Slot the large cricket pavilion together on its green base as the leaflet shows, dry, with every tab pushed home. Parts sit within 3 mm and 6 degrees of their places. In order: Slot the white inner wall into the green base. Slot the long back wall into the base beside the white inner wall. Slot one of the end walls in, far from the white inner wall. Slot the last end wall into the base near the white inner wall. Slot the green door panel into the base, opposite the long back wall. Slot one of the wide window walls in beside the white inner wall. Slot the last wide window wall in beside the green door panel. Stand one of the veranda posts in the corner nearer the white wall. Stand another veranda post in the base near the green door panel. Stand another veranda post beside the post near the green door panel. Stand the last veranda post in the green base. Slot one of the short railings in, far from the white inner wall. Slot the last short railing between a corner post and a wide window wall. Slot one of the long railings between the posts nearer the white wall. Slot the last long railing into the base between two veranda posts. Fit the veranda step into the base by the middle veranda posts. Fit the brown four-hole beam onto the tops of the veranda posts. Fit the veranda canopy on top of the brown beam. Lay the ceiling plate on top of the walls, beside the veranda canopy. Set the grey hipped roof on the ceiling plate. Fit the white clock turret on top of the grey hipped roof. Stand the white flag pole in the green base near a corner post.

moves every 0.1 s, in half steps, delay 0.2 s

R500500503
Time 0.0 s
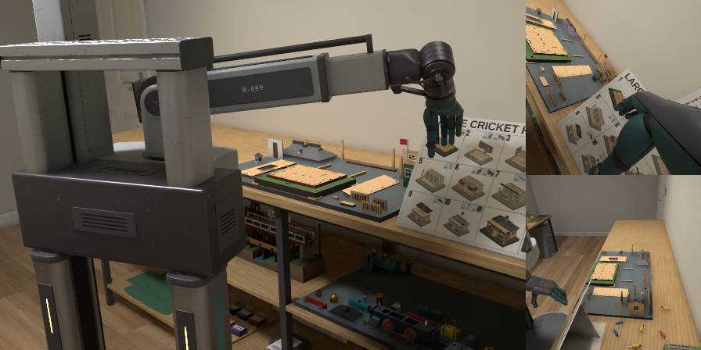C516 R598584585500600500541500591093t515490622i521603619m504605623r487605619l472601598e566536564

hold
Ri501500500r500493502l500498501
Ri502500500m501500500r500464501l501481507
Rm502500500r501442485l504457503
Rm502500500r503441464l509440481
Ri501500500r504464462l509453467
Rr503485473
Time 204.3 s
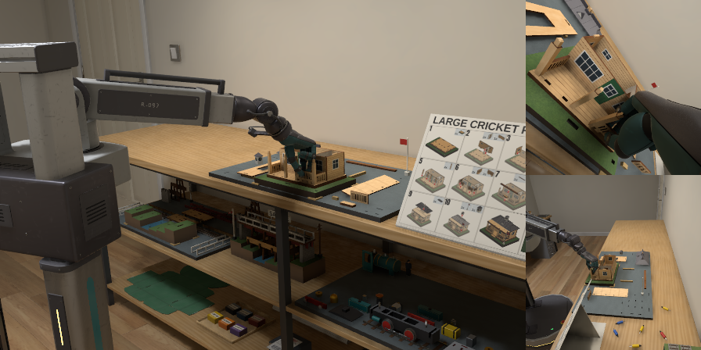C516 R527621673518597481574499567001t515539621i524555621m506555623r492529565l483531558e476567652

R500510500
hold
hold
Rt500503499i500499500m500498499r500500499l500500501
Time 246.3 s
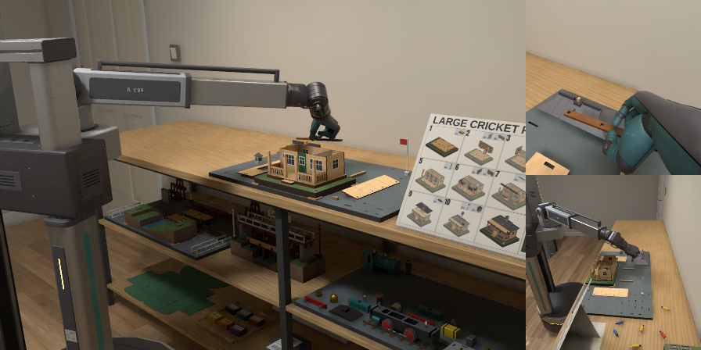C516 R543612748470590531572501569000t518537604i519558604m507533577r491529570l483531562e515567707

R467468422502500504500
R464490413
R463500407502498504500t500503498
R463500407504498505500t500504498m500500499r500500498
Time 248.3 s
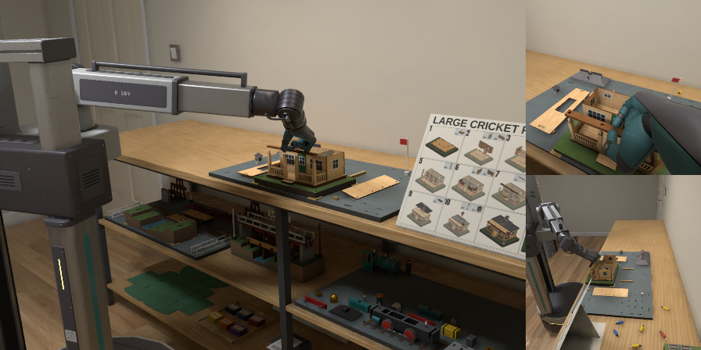C516 R517607683464586536572501569000t518537604i519558605m507533577r492529570l482531562e493562650

R499500504
hold
R498498503
hold
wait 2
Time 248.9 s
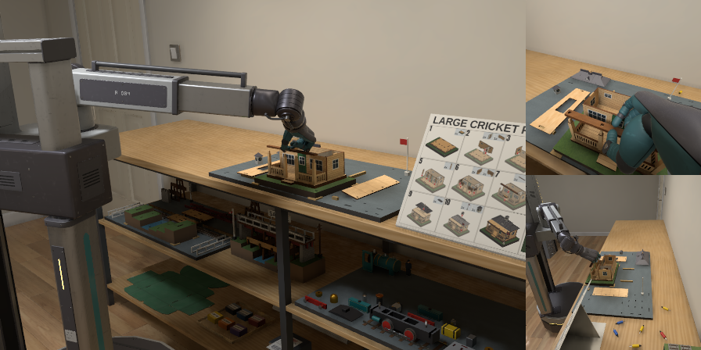C516 R517607684464586536572501570000t518537604i519558605m507533577r492529570l482531562e493562650

R499504502503500500500
R497508500504500498500
R497508500504500498500
R497506500504500498500
hold
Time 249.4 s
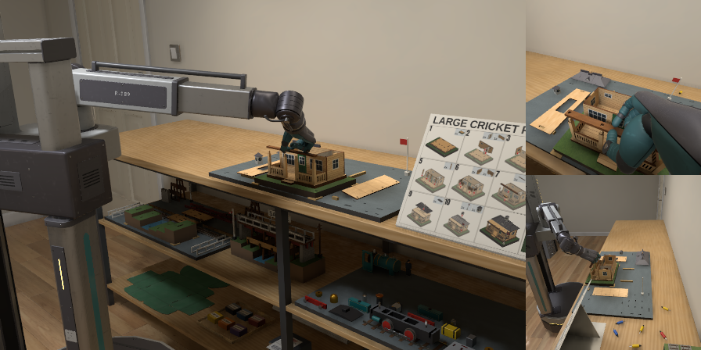C516 R517608684464585538572499569000t518537604i519558605m507533577r492529570l482531562e492564649

hold
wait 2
R498500503
R498504503
R500508503
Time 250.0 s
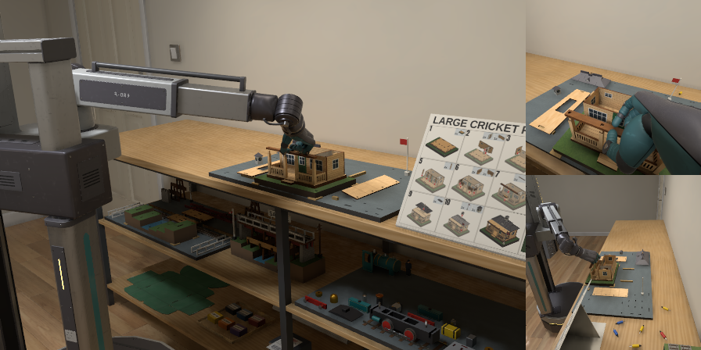C516 R516609683465585539572498569000t518537604i519558605m507533577r492529570l482531562e492565648

R500510503
R499510502
R499510502
R500508503
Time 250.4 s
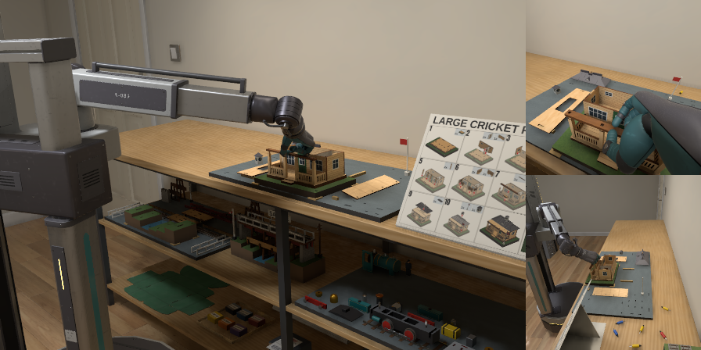C516 R516610684465585539572498569000t518537604i519558605m507533577r492529570l482531562e492567648

R500506503
hold
hold
R499500502
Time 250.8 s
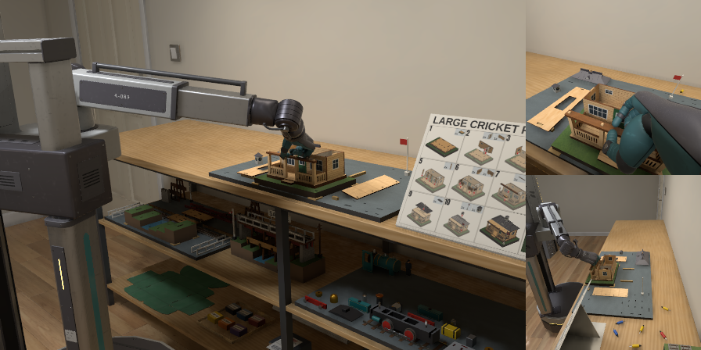C516 R516612684465585539572497569000t518537604i519558604m507533577r492529570l482531562e492568648

hold
hold
hold
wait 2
Rt500501499i500498499r499500500
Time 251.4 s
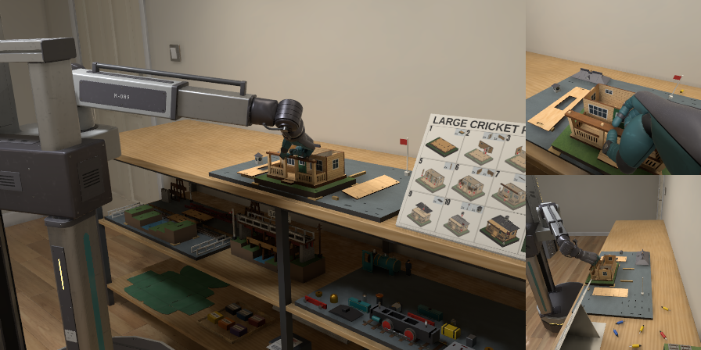C516 R516612683465585539572498569000t518537604i519558604m507533577r492529570l482531562e492568648

Rt499500500i500501500r500501500l499500500
Rt500499500r501500500l500500499
Rr500500499l501500500
Rt501498500i500501501l501500500
Rt500498500i499502501
Rt500495500i499506501r500500501l500500501
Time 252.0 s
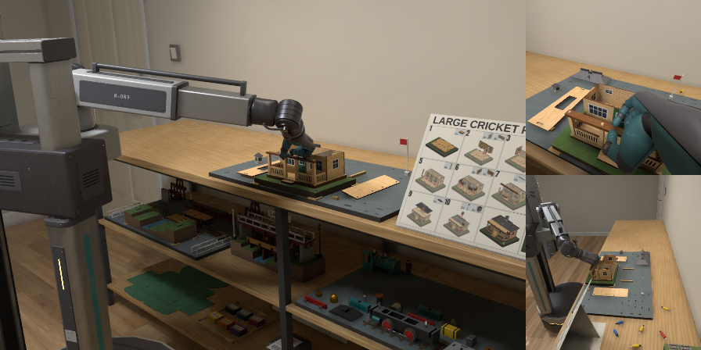C516 R516612683465585539572498569000t518536604i519559604m507533577r493530570l482531562e492568648

Rt500496501i499508501m500501503r500501503l500500502
Rt500498500m500502505r500500505l500501504
Ri500501500m500503505r499500505l500502505
R500492503m500501503r499501505l500502506
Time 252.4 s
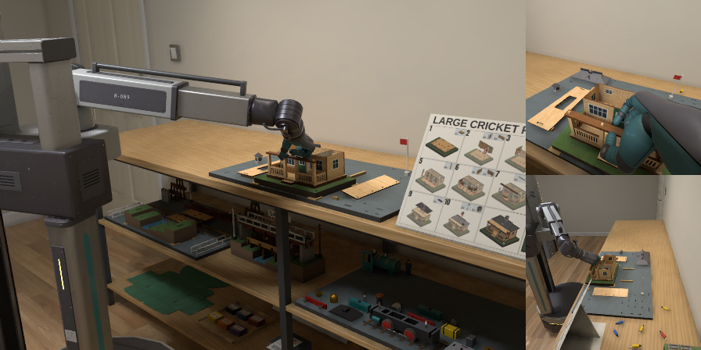C516 R516612683465585539572498569002t518531604i518564605m507533578r492530571l482530563e492568648

R500478503i500498499m499501503r499501502l500501502
R507472500499506502500t500499500i500500499r500501502l500500502
R521476498498518503500m500501503
R535484496499528504500t500497500i500502500
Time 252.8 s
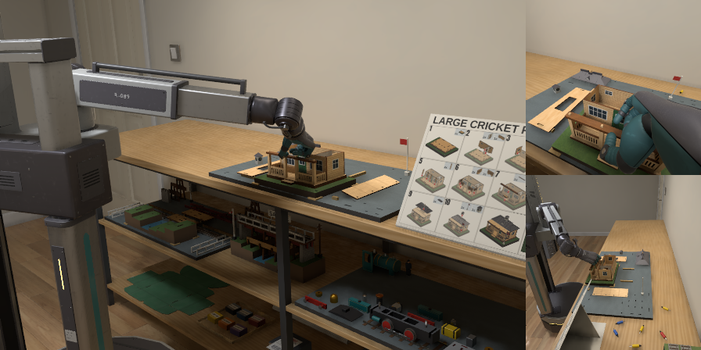C516 R516610683465585539572498569004t518531604i518565605m507535583r491531577l482532568e492566648

R542494493498532506500l500500502
R547498492497536505500t499497500i499503500
R546498494497536505500
R546498494498536506500t499497500i499503500
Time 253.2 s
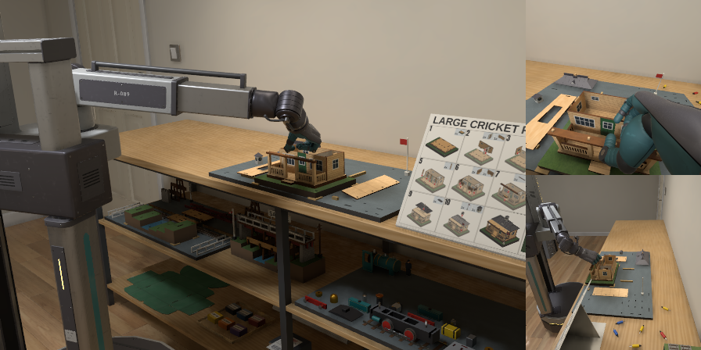C516 R524606682469584544583501555008t518529604i518567605m507536586r491531578l482532570e493563648

R545500492498538506500
R545500492497538505500t500497500i500503500
R545500495497536505500
R545500495497536505500t500497500i500503500
